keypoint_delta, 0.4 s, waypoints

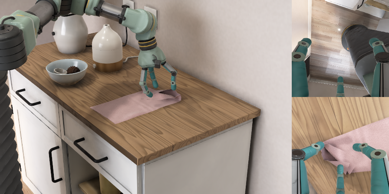R 41 704 1513, 23 97 -5, -94 23 27, 75, tips 0 -52 147, 36 21 147, -38 22 147. L -682 460 1528, 0 100 0, 99 0 -15, 142, tips 0 82 147, 71 -41 147, -71 -41 147. Camera 757, 0 44 90, 100 0 0

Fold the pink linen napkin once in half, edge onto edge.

R497500505466508506530492490t500517500i483491500m517491500 L500500500500500500500500500
